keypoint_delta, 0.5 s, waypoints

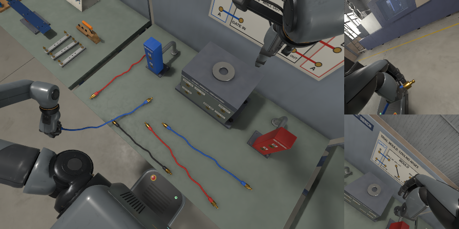R 216 317 265, 0 100 0, 63 0 78, 30, tips 17 24 124, 26 70 125, 6 70 125, -13 40 67. L -537 763 214, -11 99 7, 24 -4 97, 9, tips 16 -34 123, 25 -60 125, 6 -59 124, -14 -43 56. Base. Camera 871, 0 94 34, 100 0 0

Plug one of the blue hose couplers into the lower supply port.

R500500500498500496503500503t500500500i500500500m500500500r500500499 L485501558540495516525499546t507464482i498522490m500515492r500500500 B500500500
